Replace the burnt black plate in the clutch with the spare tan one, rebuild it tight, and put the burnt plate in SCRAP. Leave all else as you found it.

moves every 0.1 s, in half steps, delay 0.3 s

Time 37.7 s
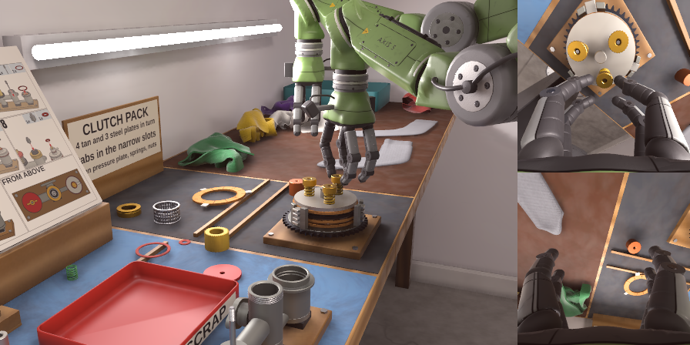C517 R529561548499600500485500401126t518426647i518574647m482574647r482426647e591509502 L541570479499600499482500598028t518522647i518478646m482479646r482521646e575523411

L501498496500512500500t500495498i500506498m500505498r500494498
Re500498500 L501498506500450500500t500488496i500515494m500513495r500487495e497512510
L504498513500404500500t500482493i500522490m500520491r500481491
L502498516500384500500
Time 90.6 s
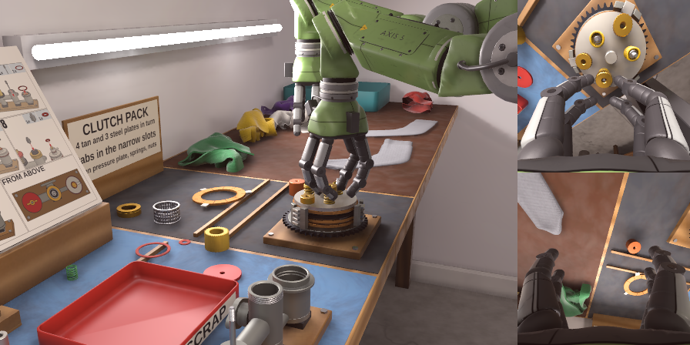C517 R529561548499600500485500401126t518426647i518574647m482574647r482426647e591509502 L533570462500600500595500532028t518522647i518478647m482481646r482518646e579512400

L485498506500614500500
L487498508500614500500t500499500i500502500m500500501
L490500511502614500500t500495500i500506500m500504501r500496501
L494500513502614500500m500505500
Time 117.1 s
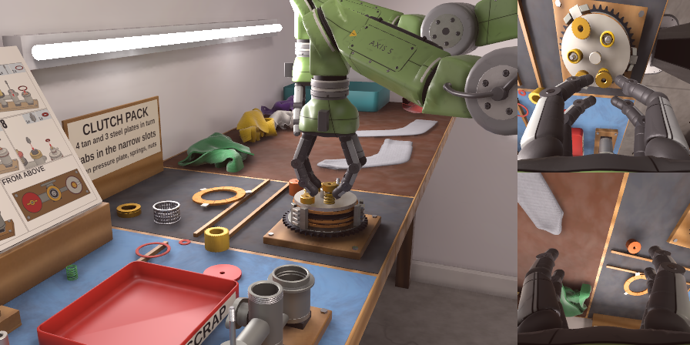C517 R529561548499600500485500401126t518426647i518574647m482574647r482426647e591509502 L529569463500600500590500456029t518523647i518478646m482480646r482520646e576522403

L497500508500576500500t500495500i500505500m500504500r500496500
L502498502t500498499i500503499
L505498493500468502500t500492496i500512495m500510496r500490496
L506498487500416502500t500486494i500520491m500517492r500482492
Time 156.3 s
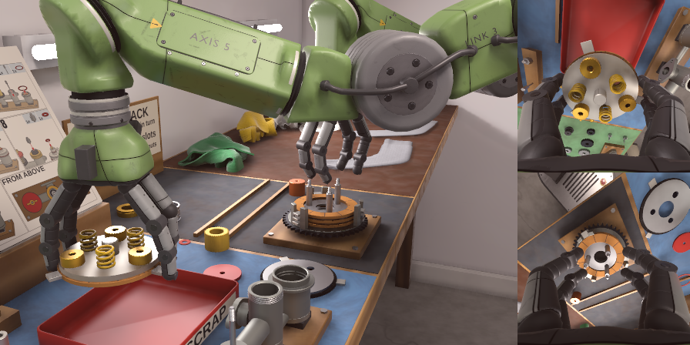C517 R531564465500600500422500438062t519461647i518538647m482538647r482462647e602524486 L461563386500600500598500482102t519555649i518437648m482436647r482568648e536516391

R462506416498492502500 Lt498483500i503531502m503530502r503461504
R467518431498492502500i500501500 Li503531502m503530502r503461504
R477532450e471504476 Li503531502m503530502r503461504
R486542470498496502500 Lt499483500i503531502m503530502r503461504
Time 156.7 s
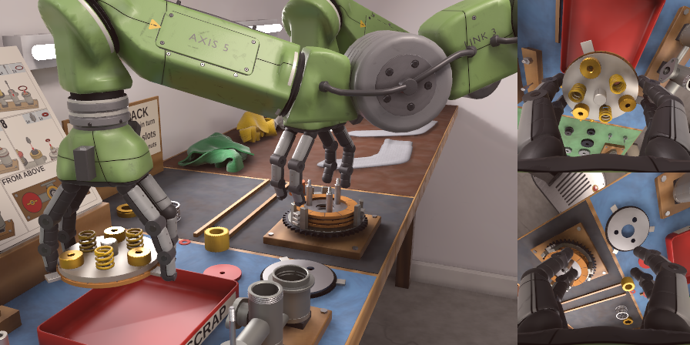C517 R520564441500600501427501431088t519448647i518552647m482552647r482448647e584523474 L461563386500600500598500482102t518555649i518437648m482436647r482568648e536516391

R494542485 Li503531502m503530502r503461504
R499534496 Li503531502m503530502r503461504
R502520500498500502500 Li503531502m503530502r503461504
R504510503 Li503531502m503530502r503461504
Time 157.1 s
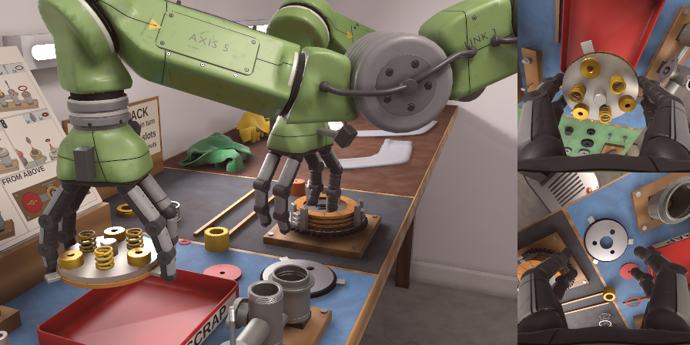C517 R515569432501600501430501429088t519448647i518552647m482552647r482448647e580523470 L461563386500600500598500482102t518555648i518437648m482436647r482568648e536516391

Li503531502m503530502r503461504
Li503531502m503530502r503461504
Li503531502m503530502r503461504
Li503531502m503530502r503461504
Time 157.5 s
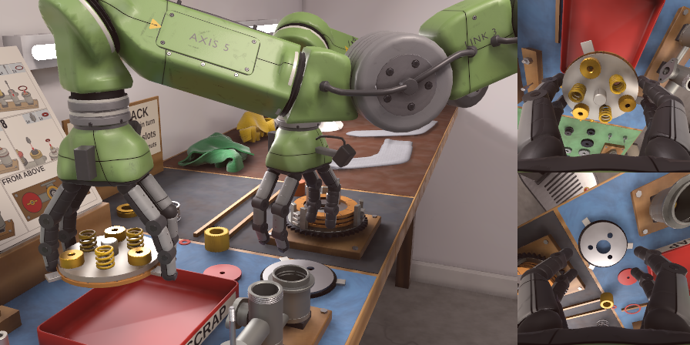C517 R515574431500600500430500429088t519448647i518552647m482552647r482448647e580525470 L461563386500600500598500482102t518555648i518437648m482436647r482568648e536516391

Li503531502m503530502r503461504
R502510500 Li503531502m503530502r503461504
R502526500 Li503531502m503530502r503461504
R502540500 Li503531502m503530502r503461504
R502550502 Li503531502m503530502r503461504
R502550502500502500500 Li503531502m502530502r503461504
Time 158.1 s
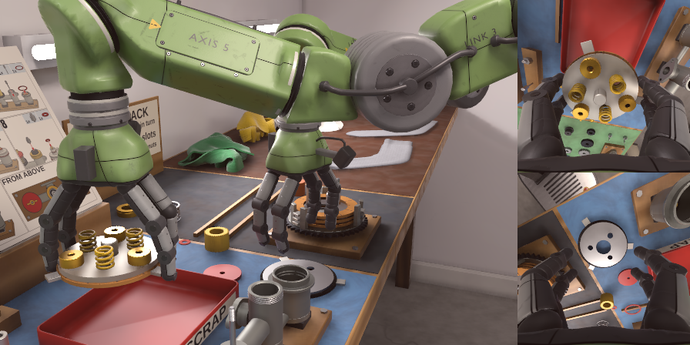C517 R515576431500600500430500429088t519448647i518552647m482552647r482448647e580526470 L461563386500600500598500482102t518555648i518437648m482436647r482568648e536516391

R502544502 Li503531502m502530502r503461504
R502532500 Li502531502m502530502r502461504
R504524501 Li502531502m502530502r502461504
R504512501498500502500 Li502531502m502530502r502461504
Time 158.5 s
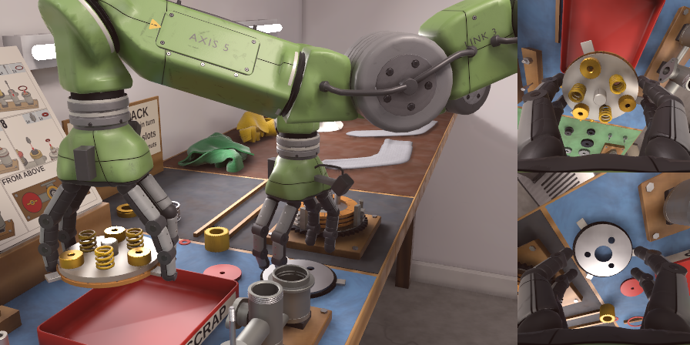C517 R515586431501600501429501429088t519448647i518552647m482552647r482448647e580529471 L461563386500600500598500482102t518555648i518437648m482436647r482568648e536516391

Li502531502m502530502r502461504
Li502531502m502530502r502461504
Rt499500500 Li502531502m502530502r502461504
Rt499502500 Li502531502m502530502r502461504
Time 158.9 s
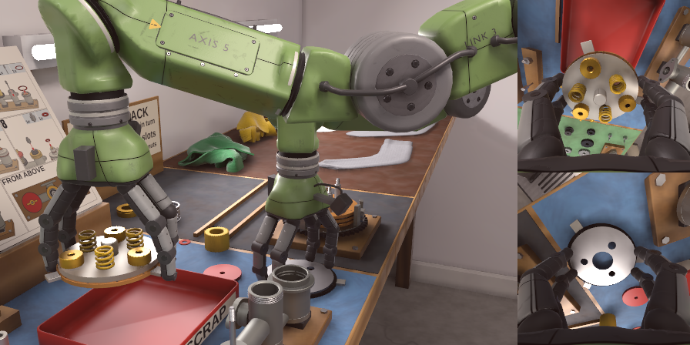C517 R515591431500600500429500429089t519448647i518552647m482552647r482448647e581530471 L461563386500600500598500482102t518555648i518437648m482436647r482568648e536516391

Rt500505500i500496500m500496500r500504500 Li502531502m502530502r502461504
Li502531502m502530502r502461504
Ri500496500m500496500r500504500 Li502531502m502530502r502461504
Rt500503500i500495500m500496500r500505500 Li502531502m502530502r502461504
Rm500495500 Li502531502m502530502r502461504
Ri500495500r500501500 Lt500483500i502531502m502530502r502461504
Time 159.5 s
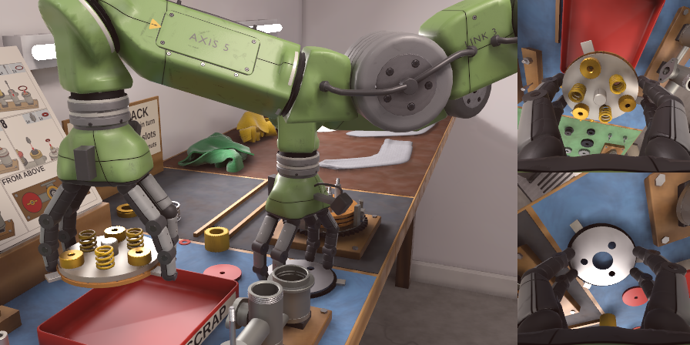C517 R515591431500600500429500429082t519452647i518549647m482549647r482449647e581530471 L461563386500600500598500482102t518555648i518437648m482436647r482568648e536516391

Rt500498500i500495500m500495500r500499500 Li502531502m502530502r502461504
Rt500503500i500494500m500494500r500506500 Li502531502m502530502r502461504
Rt500508500i500487500m500488500r500514500 Li502531502m502530502r502461504
R504502503t500513499i500481498m500481498r500521499 Li502531502m502530502r502461504
Li502531502m502530502r502461504
Li502531502m502530502r502461504
Li502531502m502530502r502461504
Li502531502m502530502r502461504
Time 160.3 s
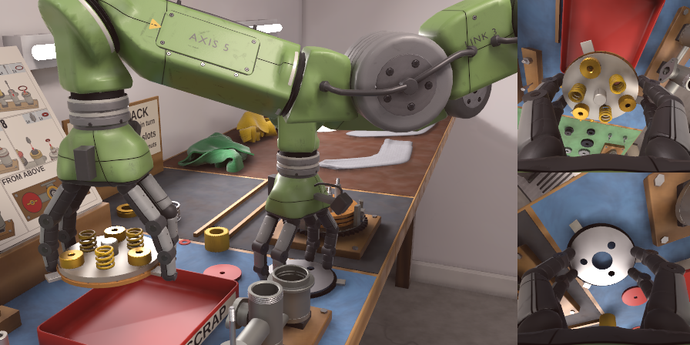C517 R515591431500600500429500429080t519451647i518547647m482547647r482449646e581530471 L461563386500600500598500482102t519555648i518437648m482436647r482568648e536516391

Li502531502m502530502r502461504
R504490503 Li502531502m502530502r502461504
R504472503 Lt499483500i502531502m502530502r502461504
R502444500 Li502532502m502530502r502461504
R502424502 Li502532502m502530502r502461504
R506406513500502500500 Li502531502m502530502r502461504
R512394530500504500500 Li502531502m502530502r502461504
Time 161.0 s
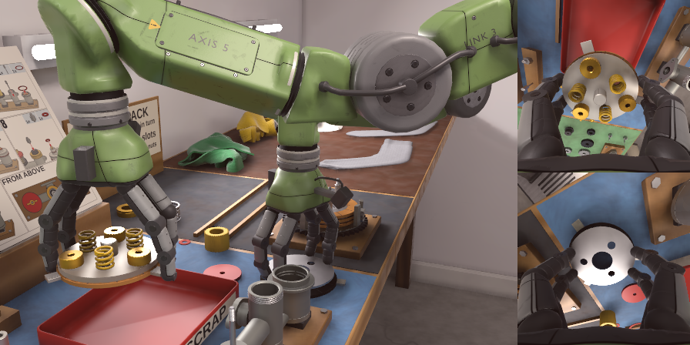C517 R515587431500600500429500429079t519451647i518547647m482547647r482449646e581530471 L460563386500600500598500482102t519555648i518437648m482436647r482568648e536516391

R524412560502506500500 Li502531502m502530502r502461504
R535442592502510498500 Li502532502m502530502r502461504
R541472609500512498500 Li502532502m502530502r502461504
R541488611500512498500 Li502531502m502530502r502461504
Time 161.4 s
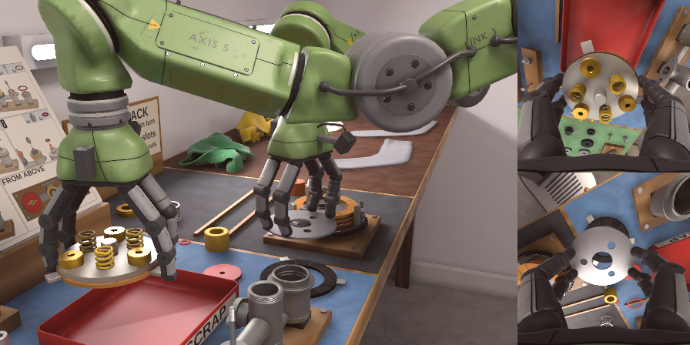C517 R516568435499600499428499431079t519452647i518547647m482547647r482449646e581526472 L461563386500600500598500482102t518555648i518437648m482436647r482568648e536516391

R538498602502510498500e553496538 Li502531502m502530502r502461504
R534500590502510498500 Li502532502m502530502r502461504
R530500575502508500500 Li502532502m502530502r502461504
R525500564502508500500 Li502532502m502530502r502461504
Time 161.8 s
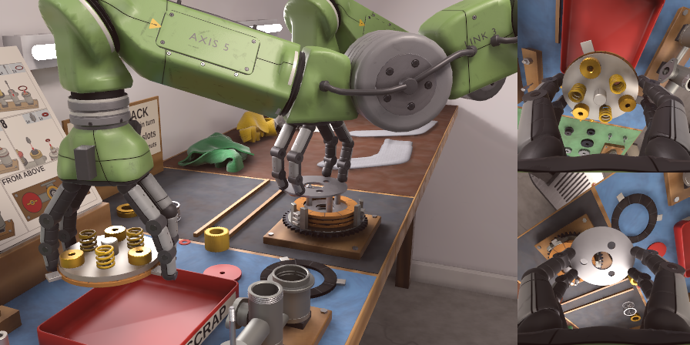C517 R523563456500600499423499436079t519452647i518547647m482547647r482449646e591525481 L461563387500600500598500482102t518555648i518437648m482436647r482568648e536516391

R519506549 Li502531502m502530502r502461504
R514514532 Li502531502m502530502r502461504
R508514515500502500500 Li502532502m502530502r502461504
R503508505 Li502532502m502530502r502461504
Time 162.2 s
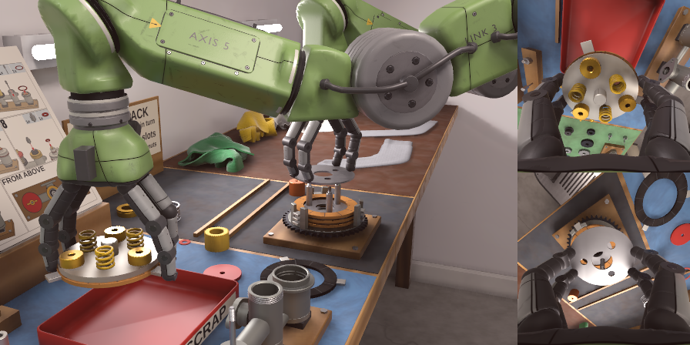C517 R529563471499600500419499441079t519452647i518547647m482547647r482449646e600524486 L461563386500600500598500482102t518555648i518437648m482436647r482568648e536515391

Li502532502m502530502r502461504
R502500500502500500500 Li502531502m502530502r502461504
Li502531502m502530502r502461504
Li502532502m502530502r502461504
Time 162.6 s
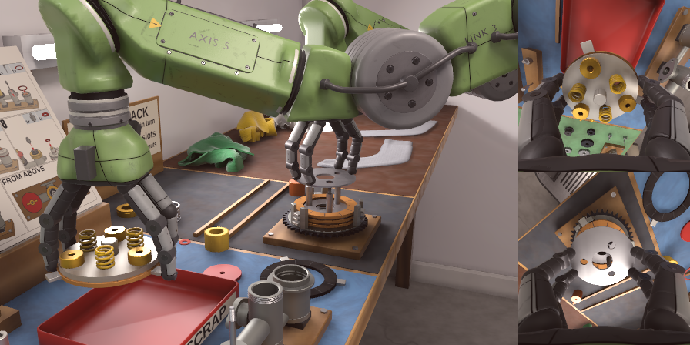C517 R529566474500600500419499442079t519452647i518547647m482547647r482449646e603526487 L461563386500600500598500482102t518555648i518437648m482436647r482568648e536515391

Li502532502m502530502r502461504
R504498503 Li502532502m502530502r502461504
R505498505 Li502532502m502530502r502461504
R506504503 Li502532502m502530502r502461504
R504510501 Li502532502m502530502r502461504
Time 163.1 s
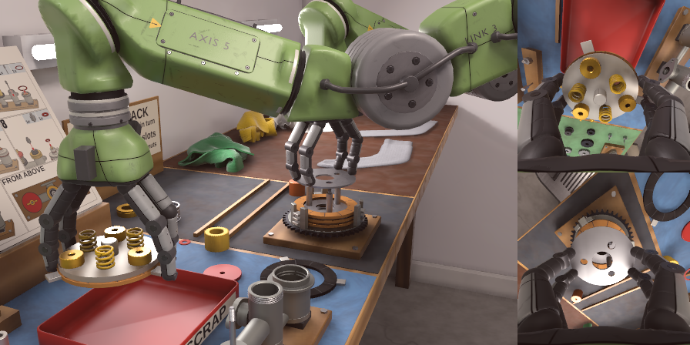C517 R529566474500600500419500442079t519452647i518547647m482547647r482449646e603526487 L461563386500600500598500482102t518555648i518437648m482436647r482568648e536516391

R502512500 Li502532502m502530502r502461504
R504512501 Li502532502m502530502r502461504
R504508503 Li502532502m502530502r502460504
Li502532502m502530502r502460504
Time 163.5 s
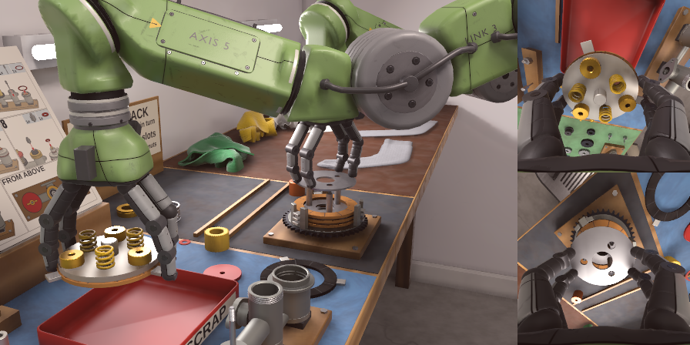C517 R530568474499600500419500442079t519452647i518547647m482547647r482449646e603527487 L461563386500600500598500482102t518555648i518437648m482436647r482568648e536516391

Li502532502m502530502r502460504
Li502532502m502530502r502461504
Li502532502m502530502r502461504
Li502532502m502530502r502460504
Li502532502m502530502r502460504
R502498500 Li502532502m502530502r502460504
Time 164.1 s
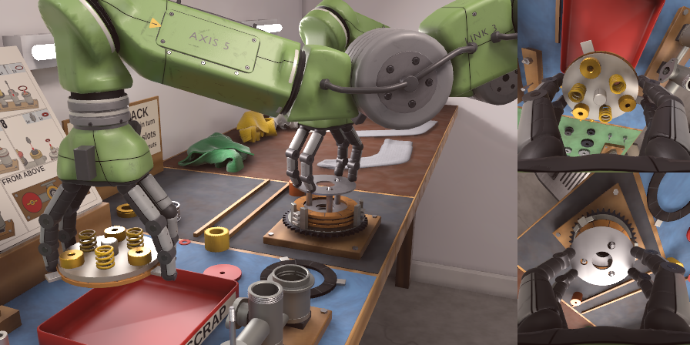C517 R530569474500600500419500442079t519452647i518547647m482547647r482449646e603528487 L461563386500600500598500482102t518555648i518437648m482436647r482568648e536516391

R502500498 Li502532502m502530502r502460504
R502508498 Li502532502m502530502r502460504
R502516498 Li502532502m502530502r502460504
R502524500 Li502532502m502530502r502460504
R504530501 Li502532502m502530502r502460504
R504528501 Li502532502m502530502r502460504
R502522500 Li502532502m502530502r503460504
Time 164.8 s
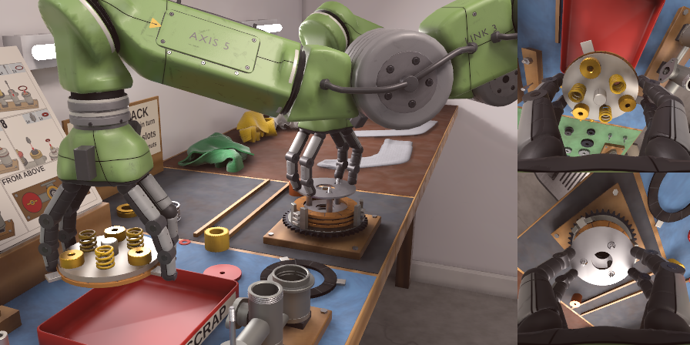C517 R530571474500600501419500442079t519451647i518547647m482547647r482449646e604528487 L461563386500600500598500482102t518555648i518437648m482436647r482568648e536515391

R502512500 Li502532502m502530502r503460504
R504504501 Li503532502m502530502r503460504
Li503532502m502530502r503460504
Li503532502m502530502r503460504
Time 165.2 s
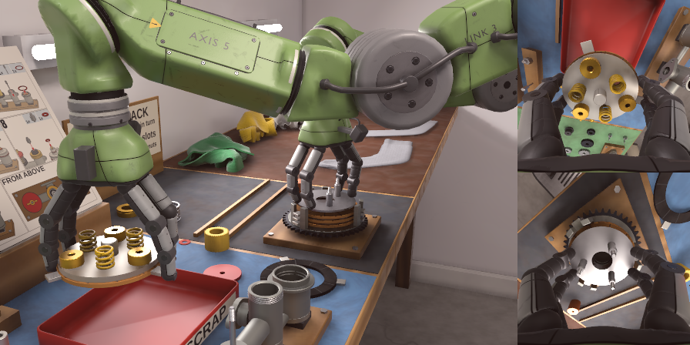C517 R530577474500600501419500442079t519451647i518547647m482547647r482449646e604531488 L461563386500600500598500482102t518555648i518437648m482436647r482568648e536515391

R502500500 Li503532502m502530502r503460504
Li503532502m502530502r503460504
R502498500500500500500 Li503532502m502530502r503460504
Li503532502m503530502r503460504
Li503532502m503530502r503460504
Li503532502m503530502r503460504
Li503532502m503530502r503460504
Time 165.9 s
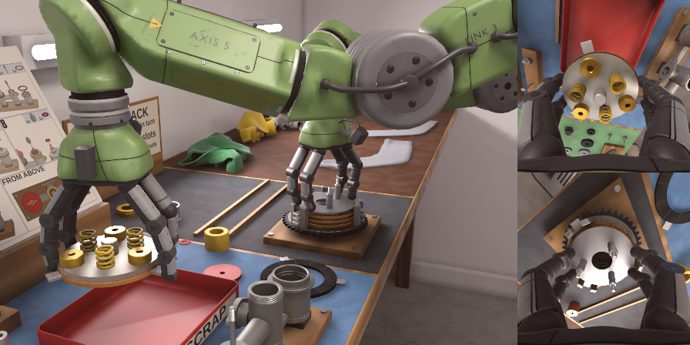C517 R530578474499600500419499442079t519451647i518546646m482546647r482449647e605531488 L461563386500600500598500482102t518555648i518437648m482436647r482568648e536515391

Li503532502m503530502r503460504
Li503532502m503530502r503460504
Li503532502m503530502r503460504
Li503532502m503530502r503460504
Rt500512500i500483499m500483499r500520500 Li503532502m503530502r503460504
Rt500507500i500490500m500490500r500514500 Li503532502m503530502r503460504
Rt499501500i500500501m500500501r500504500 Li503532502m503530502r503460504
Rt499497500i500505500m500505500r500501500 Li503532502m503530502r503460504
Ri500506500m500506500r500500499 Li503532502m503530502r503460504
R502500500i500507499m500507499r500499500 Li503532502m503530502r503460504
R502500500i500507499m500507499 Li503532502m503530502r503460504
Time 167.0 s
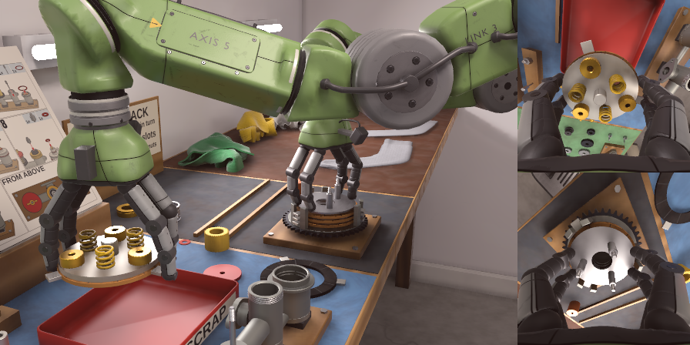C517 R530578474499600500419499442079t519451647i518546647m482547647r482449647e605531488 L461563386500600500598500482102t518555648i518437648m482436647r482568648e536515391

Ri500508499m500508499 Li503532502m503530502r503460504
Ri500508499 Li503532502m503530502r503460504
Ri500508499m500508499 Li503532502m503530502r503460504
Ri500509499m500508499 Li503532502m503530502r503460504
Rm500509499 Li503532502m503530502r503460504
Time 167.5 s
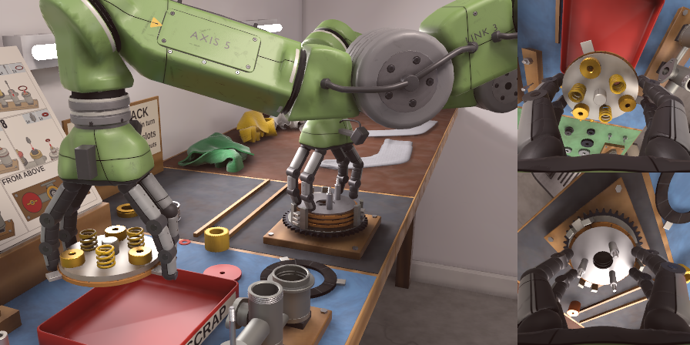C517 R530578474499600500419500442084t518448647i518549646m482549647r482449647e605531488 L461563387500600500598500482102t518555648i518437648m482436647r482568648e536515391

R498494498i500510499 L505496505i503532502m503530502r503460504
R498478498m500509499 L516496518i503532502m503530502r503460504
R500458500i500510499m500510499 L531496535i503532502m503530502r503460504
R502438502m500506499 L547496553i503532502m503530502r503460504
R505432521t500496500i500502500m500501500r500495500 L561496571i503532502m503530502r503460504
R511450562t500490500i500504501m500504501r500490500 L574494589i503532502m503530502r503460504
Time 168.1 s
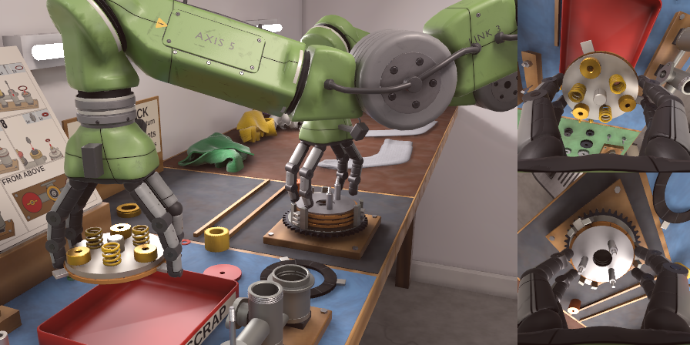C517 R530575474499600500419499442091t518448647i518555646m482555646r482449647e604531488 L463563389500600500598500483102t518555648i518437648m482436647r482568648e538516391

R518472602t500486500i500509501m500509501r500485500 L583494599i503532502m503530502r503460504
R519486622t500485500i500513501m500514501r500483500 L586496605i503532502m503530502r503460504
R518494626t500487500i500511500m500511500r500487500 L586498605i503532502m503530502r503460504e560510521
R516496626 L586498605i503532502m503530502r503460504
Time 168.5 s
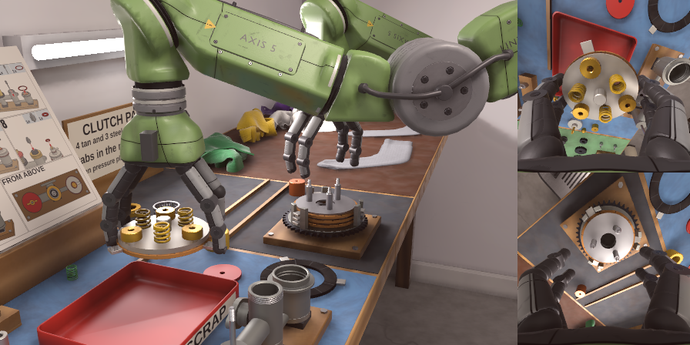C517 R531564482499600500419499442104t518441647i518561646m482561646r482442647e604525488 L475563404499600500598501483102t518555648i518437648m482436647r482568648e549518396

R517496624502500498500r500498500 L584498603i503532502m503530502r503460504
R517496620 L584498603i503532502m503530502r503460504
R518496614 L586498603i503532502m503530502r503460504
R516496603 L588498604i503532502m503530502r503460504
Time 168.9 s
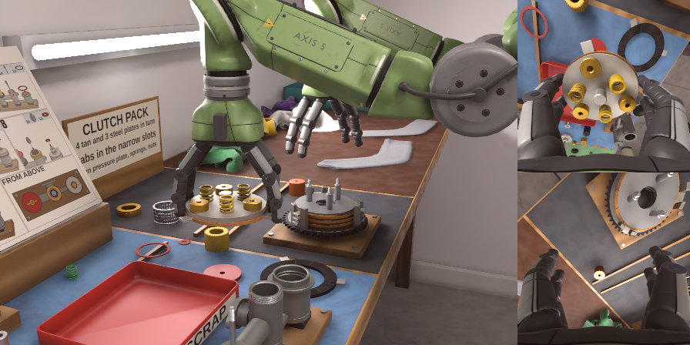C517 R534562508499600499419499442126t518426647i518574646m482574646r482426647e606523490 L493563426499600499598501483102t518555648i518437648m482436647r482568648e562520401

R513496591 L586498603i503532502m503530502r503460504e520498515
R511496578e481476521 L583498599i503532502m503530502r503460504e507504511
R509496564 L576498592i503532502m503530502r503460504
R507496551 L569498583i503532502m503530502r503460504
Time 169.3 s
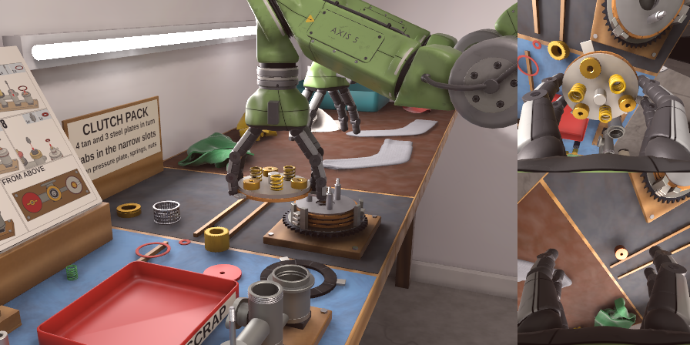C517 R537561531500600499419499442126t518425647i518574646m482574646r482426647e602521493 L510563448499600499598501483102t518555648i518437648m482436647r482568648e570519403

R507500535 L561502571i503532502m503530502r503460504
L550502558i503532502m503530502r503460504
R502498502 L538510542i503532502m503530502r503460504
L523518523i503532502m503530502r503460504
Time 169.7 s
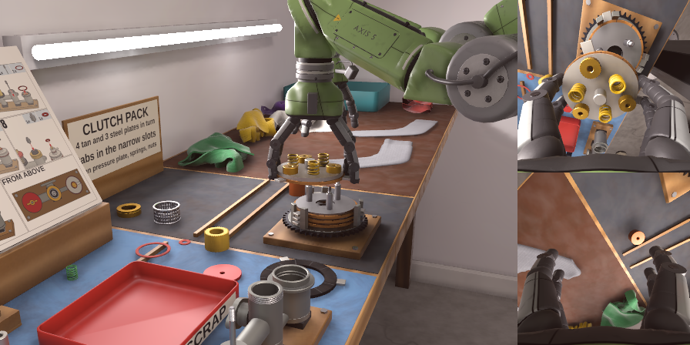C517 R538561544500600499419500442126t518426647i518574646m482574646r482426647e598517498 L525563466499600499598500482102t518555648i518437648m482436647r482568648e572518407

L511522510i503532502m503530502r503460504
L502512500i503532502m503529502r503460504
Li503532502m503530502r503460504
L500498498i503532502m503530502r503460504
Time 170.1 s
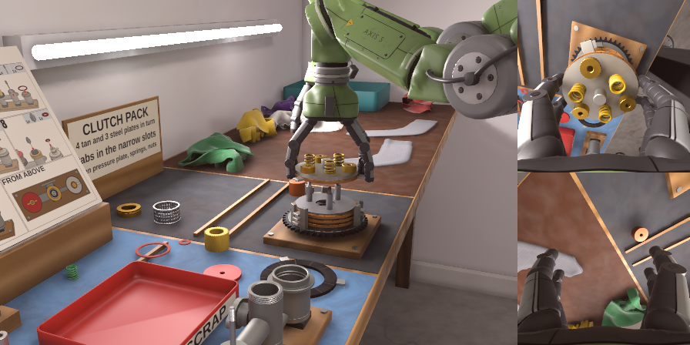C517 R539561545500600500419500442126t518426647i518574646m482574646r482426647e597517499 L532566474500600499598500482102t518555648i518437648m482436647r482568648e573518411

Li503532502m503530502r503460504
Li503532502m503529502r503460504
Li503532502m503529502r503460504
Li503532502m503530502r503460504
Li503532502m503530502r503460504
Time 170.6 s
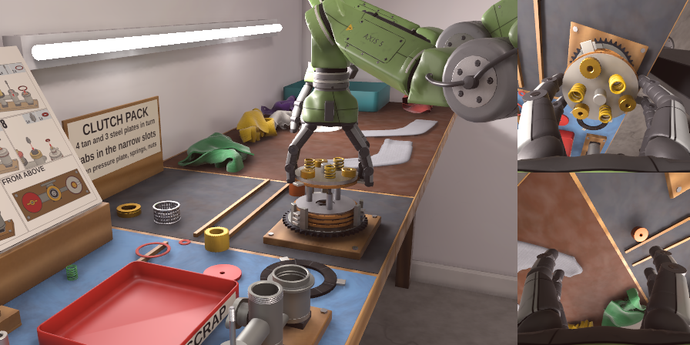C517 R539561545500600500419500442126t518426647i518574646m482574646r482426647e597517499 L532568475500600500598500482102t518555648i518437648m482436647r482568648e573519411

R501496496 L501496494i503532502m503530502r503460504
R501496494 Li503532502m503530502r503460504
Li503532502m503529502r503460504
Li503532502m503529502r503460504
Li503532502m503530502r503460504
Li503532502m503530502r503460504
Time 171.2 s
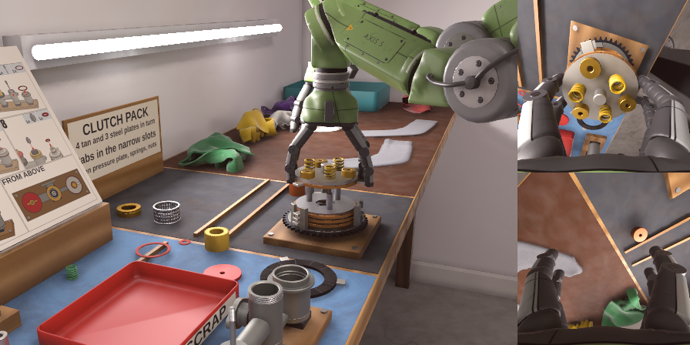C517 R538561545500600500419500442126t518426647i518574646m482574646r482426647e597517498 L531568474500600500598500482102t518555648i518437648m482436647r482568648e573519410

L500496498500498500500i503532502m503530502r503460504
L500498498t498483500i503532502m503529502r503460504
L502506498500498500500i503532502m503529502r503460504
L502514498i503532502m503530502r503460504
L502516498t499483500i503532502m503530502r503460503
L500514498i503532502m503530502r503460503
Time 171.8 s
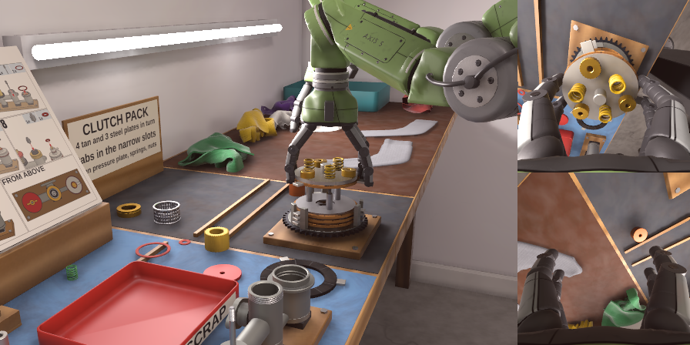C517 R538561545500600500419500442126t518426647i518574646m482574646r482426647e597517498 L531568474500600500599500483102t518555648i518437648m482436647r482568648e573519410

L500508498i503532502m503530502r503460503
Li503532502m503530502r503460504
L502498498i503532502m503530502r503460504
Li503532502m503530502r503460503
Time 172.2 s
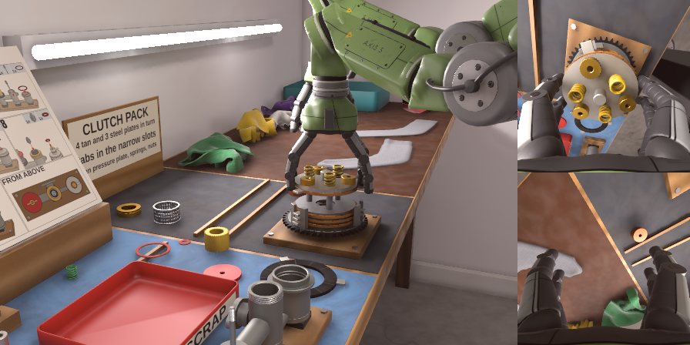C517 R538561545500600500419500442126t518426647i518574646m482574646r482426647e597517498 L531572474500600500599500484102t518555648i518437648m482436647r482568648e573521410

Li503532502m503530502r503460503
Li503532502m503530502r503460503
Li503532502m503530502r503460504
Li503532502m503530502r503461504
L502498498i503532502m503530502r503461503
L502510498i503532502m503530502r503460503
L502524498i503532502m503530502r503460504
L502528498i503532502m503530502r503461504
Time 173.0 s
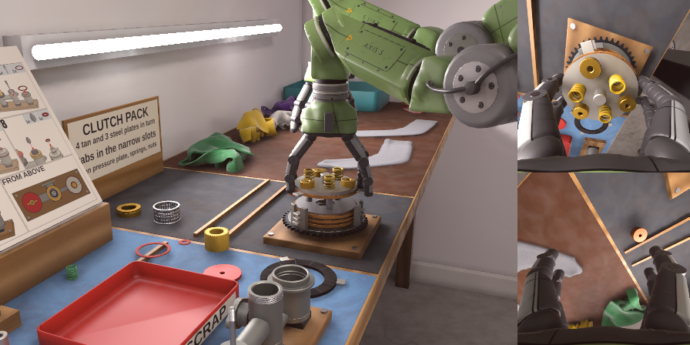C517 R538561545500600500419500442126t518426647i518574646m482574646r482426647e597517498 L531572474500600500599500484102t518555648i518437648m482436647r482568648e573521410

L502524498i503532502m503530502r503461503
L502514498i503532502m503530502r503460503
Li503532502m502530502r503460504
L502498498i503532502m502530502r503461504
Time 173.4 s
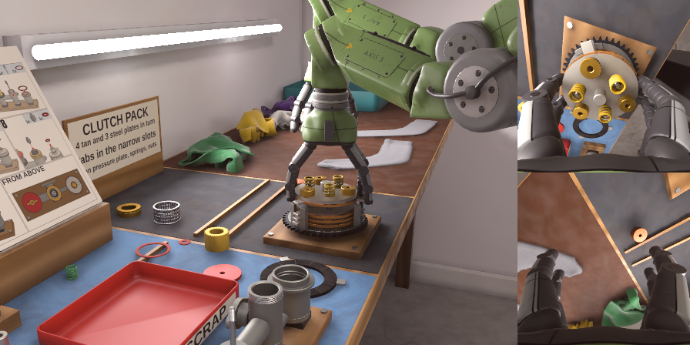C517 R538561545500600500419500442126t518426647i518574646m482574646r482426647e597517498 L531577474500600500599500484102t518555648i518437648m482436647r482568648e573522410

Li502532502m502530502r502461503
Li502532502m502530502r502461503
Li502532502m502530502r502461504
L502500498t500486500i502527502m502525502r502466504
Lt500494500i501511502m501510502r501486503
Lt500501500i500499500m500499500r500501500
Lr500501500
